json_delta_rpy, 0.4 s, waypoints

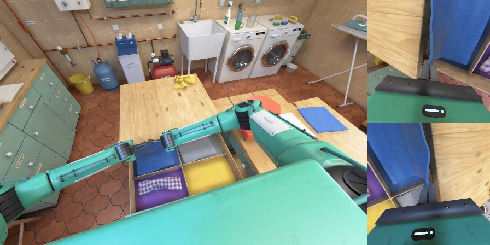R 587 -54 842, 50 -2 -87, 87 -2 50, 3. L 594 159 832, 50 -2 -87, -87 2 -50, 3. Base. Camera 129 -20 1604, 60 -17 -78, -28 -96 0

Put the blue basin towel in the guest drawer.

{"right": {"position": {"x": -0.8, "y": 0.2, "z": -34.6}, "rotation": {"roll": -0.2, "pitch": -5.0, "yaw": 0.0}, "grip": 0.00}, "left": {"position": {"x": -1.2, "y": -0.6, "z": -33.2}, "rotation": {"roll": -0.1, "pitch": -4.9, "yaw": 0.0}, "grip": 0.00}, "base": {"forward": -0.1, "left": -0.1, "turn_left": 0.0}}
